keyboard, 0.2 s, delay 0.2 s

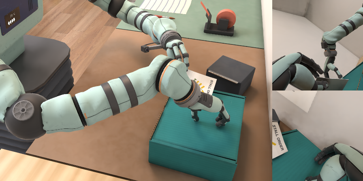R 180 542 550, 11 97 24, 98 -6 -21, 40, tips 12 13 105, 17 65 106, 4 66 105. L 125 492 694, 19 53 -83, -12 85 52, 17, tips 13 -24 105, 18 -53 106, 3 -53 105. Base. Camera 642, 0 63 78, 100 0 0

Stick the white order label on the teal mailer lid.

R> a2 r7 s4 L> x8 index 0 3 0 middle 0 3 0
